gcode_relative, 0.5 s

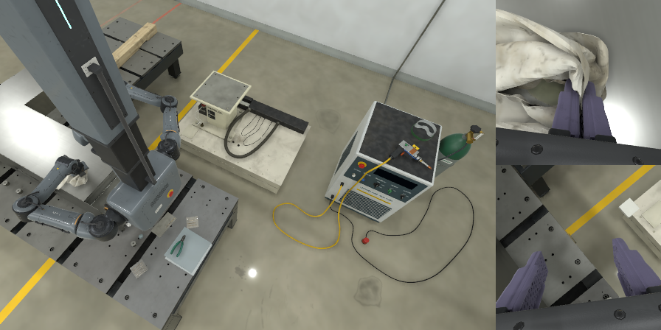R 626 -481 544, 46 -27 -85, -50 -86 0, 75. L 577 12 452, 50 -19 -84, -36 -93 0, 7. Base. Camera -654 328 1944, 19 -49 -85, -89 -46 6

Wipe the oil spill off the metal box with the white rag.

T2 G91 G1 X57.6 Y-25.6 Z-0.5 A0.0 B0.0 C0.0 S4.1
